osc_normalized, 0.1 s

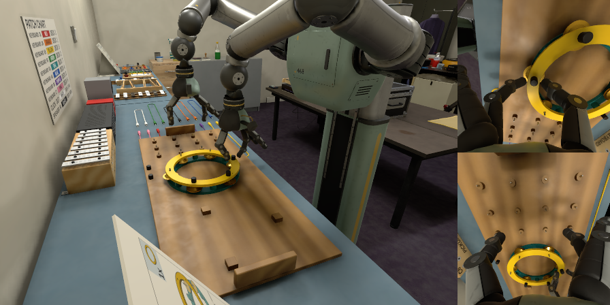R 506 -192 938, 0 0 -100, -100 9 0, 100, tips 0 -60 145, 23 100 131, 0 58 147, -23 103 129. L 435 27 880, 0 0 -100, 100 9 0, 24, tips 0 22 145, 23 -102 129, 0 -20 146, -23 -102 130. Base. Camera 769 685 1239, -39 -81 -43, -90 44 0

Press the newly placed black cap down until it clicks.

[0.000, 0.000, 0.000, 0.000, 0.000, 0.000, -0.59, 0.000, 0.000, 0.000, 0.000, 0.000, 0.000, 0.000, 0.000, 0.000, 0.000, 0.000, 0.000, 0.000, 0.000, 0.000, 0.000, 0.000, 0.000, 0.74, 0.000, -0.013, 0.000, 0.000, 0.000, 0.000, 0.000, 0.013, 0.000, 0.000, 0.000, 0.000, 0.000, 0.000, 0.000]
